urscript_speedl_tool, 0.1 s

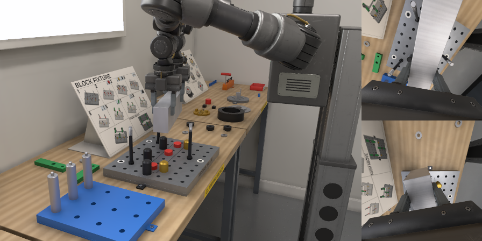R -18 314 1214, 0 100 0, 98 0 -17, 50. L -49 313 1037, 0 100 0, 98 0 -17, 50. Base. Camera 514, 1 32 95, 100 -3 0

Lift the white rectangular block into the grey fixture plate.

speedl(in_tool([-0.170, 0.078, 0.015, 0.01, -0.01, 0.57]), a=5) # right
rq_move(169) # right
speedl(in_tool([-0.165, -0.027, 0.013, -0.02, 0.01, 0.57]), a=5) # left
rq_move(170) # left
set_base([0.000, 0.000, 0.00])
